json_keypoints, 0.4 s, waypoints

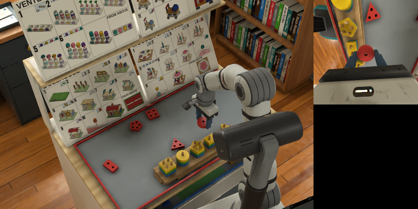R 475 -8 967, 0 -1 -100, 98 21 0, 50. Base. Camera -503 559 2299, 63 -24 -74, -38 -92 -3
{"arm": {"points": [474.9, -6.9, 1086.8, 440.7, -15.6, 966.8, 509.5, -0.5, 966.8]}, "base": [0.0, 0.0, 0.000]}

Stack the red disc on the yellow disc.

{"arm": {"points": [414.0, 92.2, 1083.3, 381.3, 84.8, 963.3, 446.4, 99.1, 963.2]}, "base": [-0.1, 0.0, 0.000]}
